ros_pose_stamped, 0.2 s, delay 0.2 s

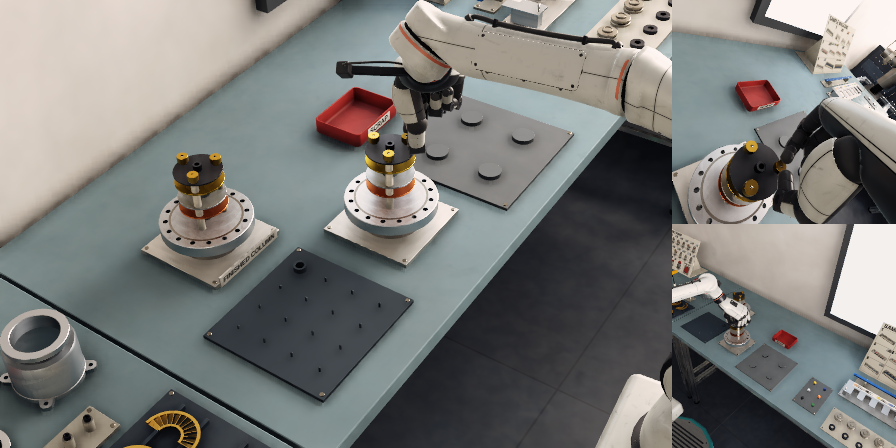R 586 -154 148, 1 1 -100, 45 -89 0, 0, tips 19 50 154, 26 79 155, 9 63 90, -14 59 81, -31 59 73. Base. Camera 3 968 1079, 41 -63 -66, -86 -51 -5
pose: {position: {x: 0.5863, y: -0.1544, z: 0.1485}, orientation: {x: -0.973, y: -0.230, z: -0.007, w: 0.003}}
gripper: {position: 0.0003}
thumb: {thumb_x: 0.0188, thumb_y: 0.0496, thumb_z: 0.1543}
index: {index_x: 0.0261, index_y: 0.0793, index_z: 0.1553}
middle: {middle_x: 0.0089, middle_y: 0.0631, middle_z: 0.0900}
ring: {ring_x: -0.0141, ring_y: 0.0590, ring_z: 0.0807}
little: {little_x: -0.0310, little_y: 0.0592, little_z: 0.0730}
base: {forward: 0.0000, left: 0.0000, turn_left: 0.000}

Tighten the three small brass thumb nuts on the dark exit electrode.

pose: {position: {x: 0.5879, y: -0.1512, z: 0.1481}, orientation: {x: -0.997, y: -0.077, z: 0.000, w: 0.001}}
gripper: {position: 0.0000}
thumb: {thumb_x: 0.0271, thumb_y: 0.0685, thumb_z: 0.1444}
index: {index_x: 0.0300, index_y: 0.0617, index_z: 0.1447}
middle: {middle_x: 0.0089, middle_y: 0.0636, middle_z: 0.0895}
ring: {ring_x: -0.0146, ring_y: 0.0611, ring_z: 0.0797}
little: {little_x: -0.0308, little_y: 0.0594, little_z: 0.0723}
base: {forward: 0.0001, left: 0.0002, turn_left: 0.001}
